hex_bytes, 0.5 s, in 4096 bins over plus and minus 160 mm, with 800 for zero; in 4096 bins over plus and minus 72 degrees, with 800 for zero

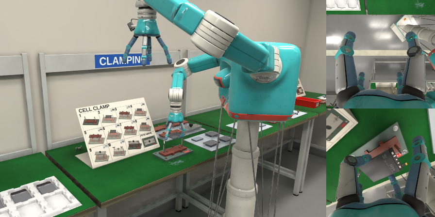R 73 505 1389, 1 100 1, 81 0 -58, 58, tips 0 -35 123, 83 0 118, 0 36 123, -83 0 119. L -51 76 907, 0 100 0, 7 0 100, 126, tips 0 73 123, 73 0 123, 0 -73 123, -73 0 123. Base. Camera 614, 0 25 97, 100 -2 0

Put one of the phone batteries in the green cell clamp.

7827ED813800800800A88800800800800800800800800800800800800800800800800800800000800800800800800800800800800800800800800800800
